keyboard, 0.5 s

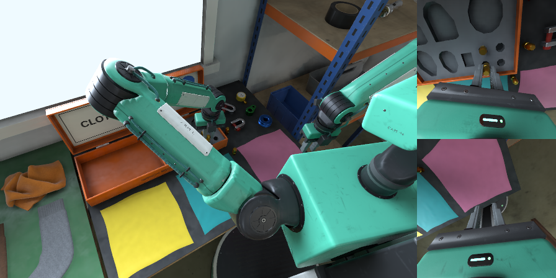R 405 674 478, 0 100 0, 98 0 19, 27. L 46 760 585, 0 100 0, 98 0 19, 17. Base. Camera 842, 5 80 60, 100 -6 0

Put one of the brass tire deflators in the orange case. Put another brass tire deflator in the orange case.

L> f5 x3
